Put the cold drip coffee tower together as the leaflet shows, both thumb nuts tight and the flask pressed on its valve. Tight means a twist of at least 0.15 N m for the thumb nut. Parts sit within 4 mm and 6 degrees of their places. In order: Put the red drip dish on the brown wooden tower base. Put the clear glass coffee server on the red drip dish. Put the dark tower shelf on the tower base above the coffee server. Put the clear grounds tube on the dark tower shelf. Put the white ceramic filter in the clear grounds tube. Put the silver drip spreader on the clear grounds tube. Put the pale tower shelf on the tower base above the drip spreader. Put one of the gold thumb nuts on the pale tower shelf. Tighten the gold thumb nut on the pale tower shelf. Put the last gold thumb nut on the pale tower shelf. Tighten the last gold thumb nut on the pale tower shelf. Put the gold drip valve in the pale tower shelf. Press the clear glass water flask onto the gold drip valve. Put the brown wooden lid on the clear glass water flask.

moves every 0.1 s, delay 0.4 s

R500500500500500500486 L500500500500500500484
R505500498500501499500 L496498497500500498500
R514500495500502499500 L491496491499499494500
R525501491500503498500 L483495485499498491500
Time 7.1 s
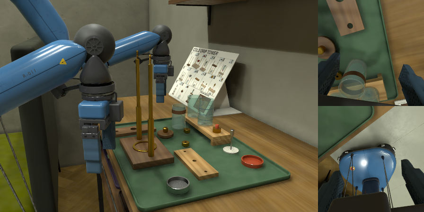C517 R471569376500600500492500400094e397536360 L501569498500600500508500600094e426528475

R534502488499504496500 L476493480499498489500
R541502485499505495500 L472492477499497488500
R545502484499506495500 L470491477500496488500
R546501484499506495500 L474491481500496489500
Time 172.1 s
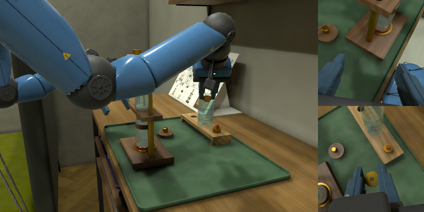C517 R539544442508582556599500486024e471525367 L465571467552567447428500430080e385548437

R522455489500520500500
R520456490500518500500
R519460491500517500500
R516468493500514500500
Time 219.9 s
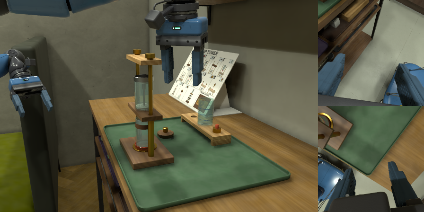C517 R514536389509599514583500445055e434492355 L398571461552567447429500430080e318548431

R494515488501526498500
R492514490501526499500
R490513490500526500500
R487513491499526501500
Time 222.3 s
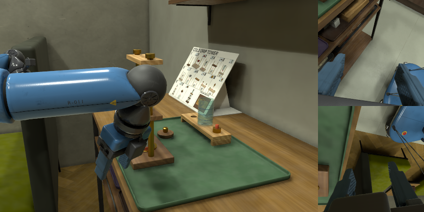C517 R474579383464588531434500425055e418521345 L398571461552567447429500430080e318548431

B511502500
B515503500
B518504500
B521505500
B524506500
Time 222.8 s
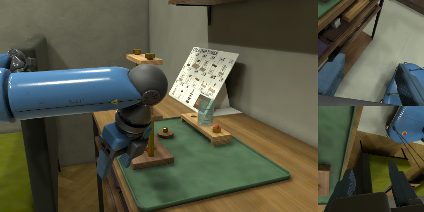C517 R475579384465588531434500425055e420521346 L400570462552567447429500430080e321548433

B526506500
B528506500
B531507499
B533508499
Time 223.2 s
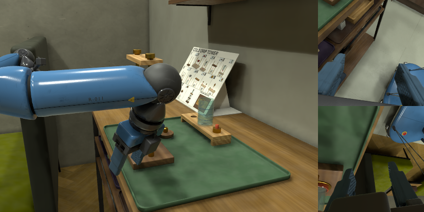C517 R484579390465588531434500425055e428521352 L409571467552567447429500430080e329548438

B534508500
B535508500
B536508500
B536508500
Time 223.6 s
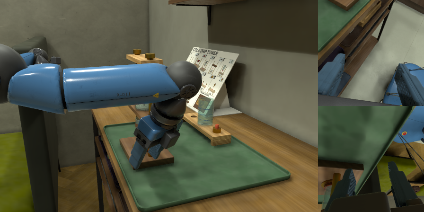C517 R494579396465588531433500425055e439521359 L419570474552567447429500430080e341548446

B536508500
B535508499
B534508499
B532507500
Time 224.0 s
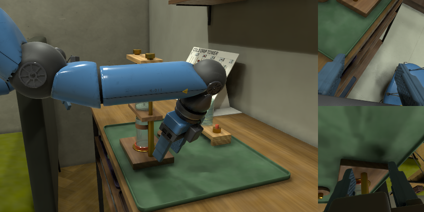C517 R508579406465588531434500425055e453521368 L432571483552567447429500430080e354548455

B531507500
B529507500
B527506500
B524505500
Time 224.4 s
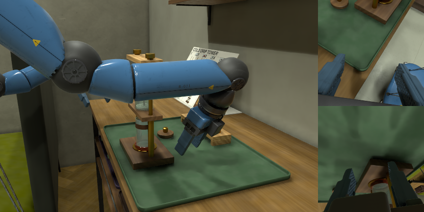C517 R521579414464588531433499425055e466521377 L446571492552567447428500430080e367548463

B521505500
B518504500
B515503500
B511503500
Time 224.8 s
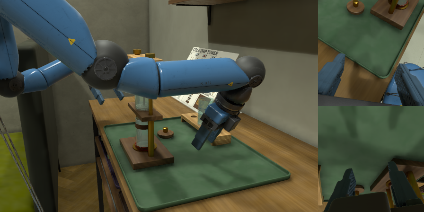C517 R532579421465588531433499425055e477521384 L457571499552567447428500430080e378548470

B508502500
hold
hold
hold
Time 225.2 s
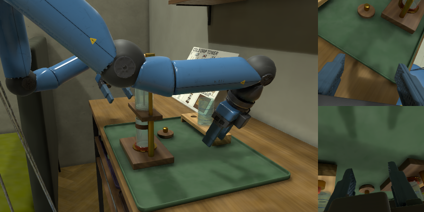C517 R539579426464588531433499425055e483521388 L463571503552567447428500430080e384548474

hold
hold
hold
R502496509504508503500
